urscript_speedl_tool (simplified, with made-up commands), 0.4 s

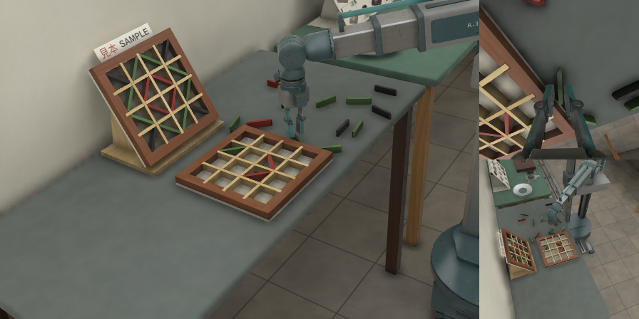R 74 865 1416, 0 100 0, 92 0 40, 16. Camera 910, -5 56 83, 100 9 0

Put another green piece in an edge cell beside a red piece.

speedl(in_tool([0.000, 0.002, 0.037, 0.00, 0.00, 0.00]), a=5)
rq_move(213)
